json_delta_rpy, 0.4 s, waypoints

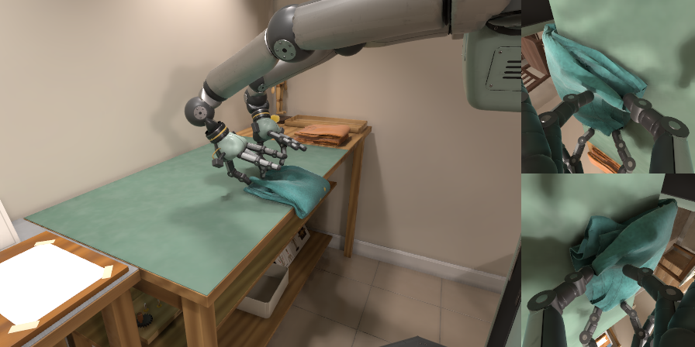R 586 -62 873, -48 34 -81, -86 0 51, 35, tips 0 -28 145, 23 102 129, 0 25 146, -23 103 129. L 586 64 871, -47 -34 -81, 86 0 -50, 35, tips 0 28 145, 23 -100 132, 0 -25 146, -23 -103 129. Base. Camera 157 782 1207, 46 -81 -36, -87 -49 -1

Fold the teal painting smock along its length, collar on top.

{"right": {"position": {"x": 44.9, "y": 2.7, "z": 1.5}, "rotation": {"roll": 0.1, "pitch": -19.2, "yaw": 0.0}, "thumb": {"thumb_x": 0.0, "thumb_y": 0.2, "thumb_z": -0.1}, "index": {"index_x": 0.0, "index_y": -0.1, "index_z": 0.0}, "middle": {"middle_x": 0.0, "middle_y": 0.4, "middle_z": 0.0}, "ring": {"ring_x": 0.0, "ring_y": -0.9, "ring_z": 0.8}}, "left": {"position": {"x": 43.6, "y": -2.9, "z": 2.2}, "rotation": {"roll": 0.1, "pitch": -19.1, "yaw": -0.2}, "thumb": {"thumb_x": 0.0, "thumb_y": -0.1, "thumb_z": 0.1}, "index": {"index_x": 0.0, "index_y": -3.5, "index_z": -3.4}, "middle": {"middle_x": 0.0, "middle_y": -0.7, "middle_z": 0.7}, "ring": {"ring_x": 0.0, "ring_y": -0.2, "ring_z": -0.2}}, "base": {"forward": 0.1, "left": 0.0, "turn_left": 0.0}}
